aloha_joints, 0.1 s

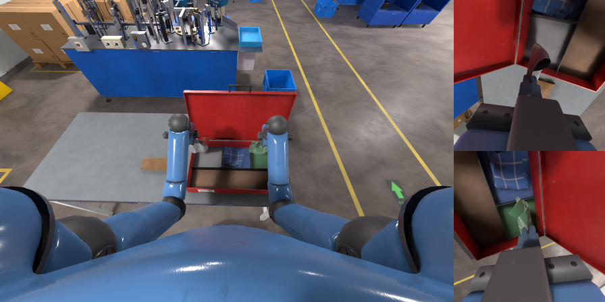R joints -5 14 115 -2 -108 -87, 550 -188 1038, 34 -1 -94, 94 0 34, 3. L joints -5 15 112 -2 -107 -86, 563 174 1035, 34 -1 -94, -94 0 -34, 3. Torso joints 759. Base. Head 0 58. Camera 99 -2 1671, 53 0 -85, 0 -100 0
[-0.095, 0.270, 1.947, -0.027, -1.869, -1.493, 0.03, -0.079, 0.240, 2.000, -0.038, -1.890, -1.511, 0.03, 0.759, 0.000, 0.000, 0.000, -0.001, 1.013]

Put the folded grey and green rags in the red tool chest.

[-0.094, 0.269, 1.947, -0.025, -1.867, -1.494, 0.01, -0.080, 0.240, 2.000, -0.040, -1.889, -1.509, 0.00, 0.759, 0.000, -0.026, 0.000, 0.000, 1.013]
